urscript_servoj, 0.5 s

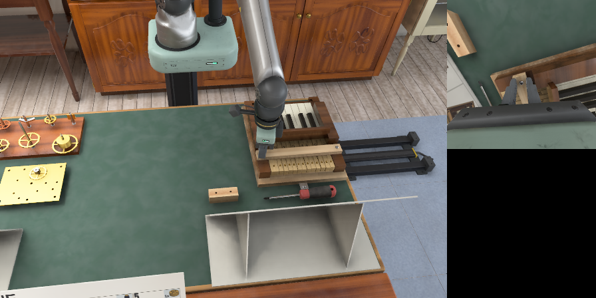R joints -33 45 -17 89 16 48 113, 576 217 71, -1 0 -100, -98 21 1, 19. Torso joints 494. Base. Camera 1243 6 891, -64 9 -76, 12 99 2
servoj([-0.5829, 0.7851, -0.2922, 1.5579, 0.2810, 0.8448, 1.9647])
rq_move(212)
set_torso([0.494])
set_base([0.000, 0.000, 0.0000])

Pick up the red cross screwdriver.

servoj([-0.5807, 0.7289, -0.2903, 1.5442, 0.2499, 0.9096, 1.9853])
